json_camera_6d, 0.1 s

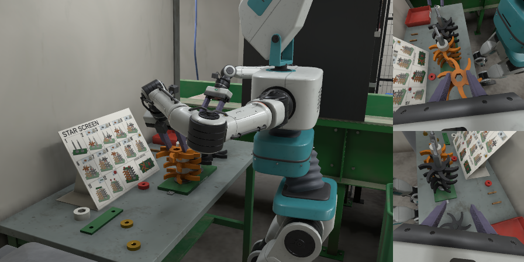R 41 -46 1775, -42 89 -16, -70 -20 69, 74. L -68 54 1319, 22 65 73, 92 12 -38, 49. Base. Camera 630, 1 -96 -27
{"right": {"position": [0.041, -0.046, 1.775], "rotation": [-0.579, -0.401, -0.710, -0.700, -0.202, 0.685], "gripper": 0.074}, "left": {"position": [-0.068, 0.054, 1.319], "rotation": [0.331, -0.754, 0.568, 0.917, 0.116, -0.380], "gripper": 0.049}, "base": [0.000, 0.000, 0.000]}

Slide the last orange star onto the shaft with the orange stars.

{"right": {"position": [0.054, -0.050, 1.828], "rotation": [-0.641, -0.413, -0.648, -0.621, -0.218, 0.753], "gripper": 0.074}, "left": {"position": [-0.056, 0.006, 1.335], "rotation": [0.331, -0.758, 0.562, 0.917, 0.116, -0.383], "gripper": 0.039}, "base": [0.000, 0.000, 0.000]}
